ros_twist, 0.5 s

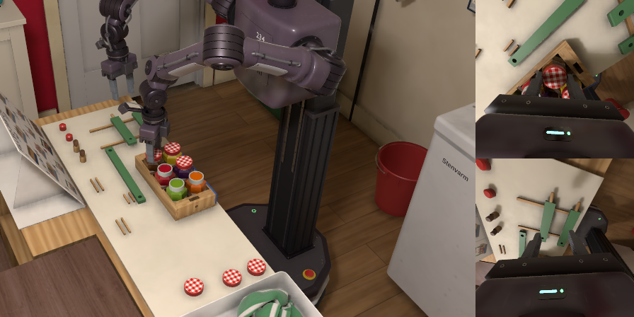R 395 -329 139, 0 18 -98, -94 -34 -6, 55. L 422 -53 104, 1 0 -100, -72 -69 -1, 48. Base. Camera 1030 1237 1280, -44 -63 -64, -85 53 7

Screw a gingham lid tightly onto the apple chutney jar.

right_twist: {linear: {x: 0.000, y: 0.000, z: 0.000}, angular: {x: 0.00, y: 0.00, z: 0.00}}
right_gripper: {position: 0.055}
left_twist: {linear: {x: 0.001, y: 0.000, z: -0.001}, angular: {x: 0.00, y: 0.02, z: -2.15}}
left_gripper: {position: 0.038}
cmd_vel: {linear: {x: 0.000, y: 0.000}, angular: {z: 0.000}}
